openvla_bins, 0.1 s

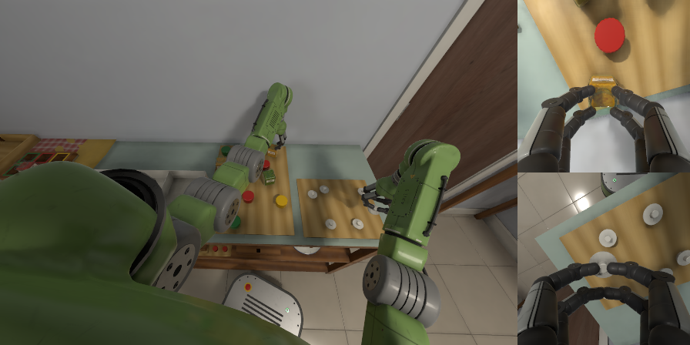R 413 116 616, 0 60 80, -90 -34 26, 8, tips 18 -12 131, 18 12 130, -18 6 128, -18 -6 128. L 72 -140 846, -2 57 82, -94 -30 18, 22, tips 18 18 148, 18 -20 147, -18 -19 148, -18 18 148. Base. Head 26 53. Camera 674, 0 -60 -80

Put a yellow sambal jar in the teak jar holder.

128 128 128 128 128 128 0 128 128 128 128 128 128 128 128 128 128 128 128 126 124 124 128 128 128 10 128 124 126 128 134 125 128 134 125 128 122 125 128 128 128 128 128
